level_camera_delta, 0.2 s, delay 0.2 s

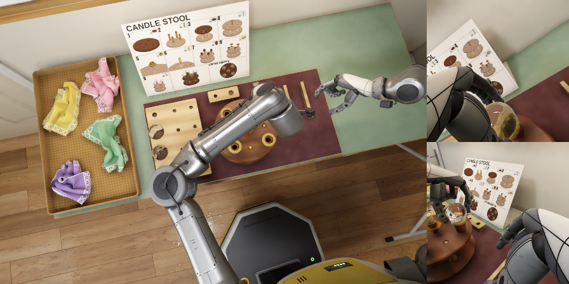R 368 885 289, -46 82 -35, -61 0 79, 35, tips 13 16 134, 17 86 136, 7 47 80, -11 43 71. L 167 901 291, -1 100 0, 31 0 -95, 51, tips 13 -15 134, 26 -82 135, 7 -83 135, -11 -47 60. Base. Camera 1087, 0 98 18, 100 0 0

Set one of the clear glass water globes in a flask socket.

R500500500t500500500i500500500m500500500r500500500 L500503500500500500486t499499500i500501500m500501500r500500500 B500500500
